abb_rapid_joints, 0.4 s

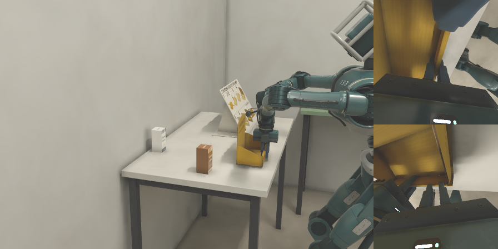R joints 84 44 -96 103 99 -70 56, 428 -122 73, -12 30 -95, -3 -95 -30, 16. L joints 94 5 -115 88 95 -65 -10, 424 -30 26, 0 0 -100, -100 2 0, 9. Torso joints 370. Base. Camera 301 1682 647, 27 -92 -27, -96 -28 -1
T_ROB_R: MoveAbsJ [84.2,43.8,-96.1,102.7,99.5,-70.0,55.9], vmax, fine, tool0;
T_ROB_R: g_MoveTo 16.2;
T_ROB_L: MoveAbsJ [93.6,5.2,-114.8,87.9,94.6,-65.4,-10.4], vmax, fine, tool0;
T_ROB_L: g_MoveTo 8.9;
Set_torso [370.3];
Set_base [0.0,0.0,0.0];

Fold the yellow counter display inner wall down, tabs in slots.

T_ROB_R: MoveAbsJ [82.7,43.4,-98.0,101.4,99.3,-67.7,54.5], vmax, fine, tool0;
T_ROB_L: MoveAbsJ [93.4,5.1,-114.7,87.5,94.9,-65.7,-10.9], vmax, fine, tool0;
T_ROB_L: g_MoveTo 7.8;
Set_torso [369.5];
